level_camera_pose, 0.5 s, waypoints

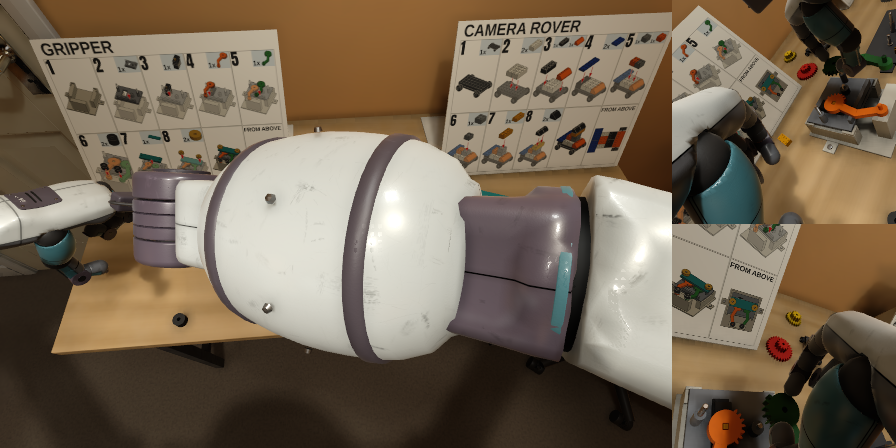R -113 486 274, 1 100 1, 41 -2 91, 18, tips 25 31 134, 26 82 136, 9 56 79. L -321 451 210, -1 100 0, -55 0 -83, 34, tips 23 -20 139, 23 -96 141, 9 -55 93. Base. Camera 601, 0 87 49, 100 0 0
R472622318501600501541498591018t500500500i500500500m500500500 L420613303499600500445500417034t500500500i500500500m500500500 B500500500

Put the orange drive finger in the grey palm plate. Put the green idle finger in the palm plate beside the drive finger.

R472631319501600501541498591002t500508496i502489496m500499501 L420613303499600500445500417035t500501500i500499500m500500499
